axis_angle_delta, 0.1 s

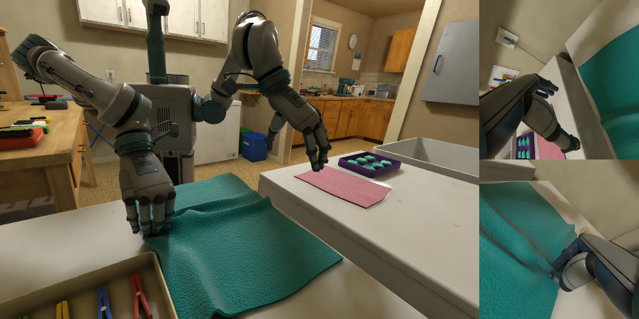R 601 142 26, -1 0 -100, 83 56 -1, 0, tips 17 35 123, 22 52 120, 4 48 123, -12 48 120, -28 50 106. L 520 393 140, -30 13 -95, -69 -71 12, 93, tips 15 10 122, 21 -103 119, 4 -105 123, -13 -106 119, -28 -102 98. Camera 936 249 284, -93 8 -35, 6 100 5

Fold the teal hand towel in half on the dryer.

right position: 0.0 0.0 0.0; thumb: 0.5 4.2 -2.6; index: -0.4 -2.4 -1.2; middle: 0.1 -1.2 -0.7; little: 0.0 0.0 0.0
left position: -1.2 -1.2 -3.0; rotation: -0.56 0.40 -0.72 4.5
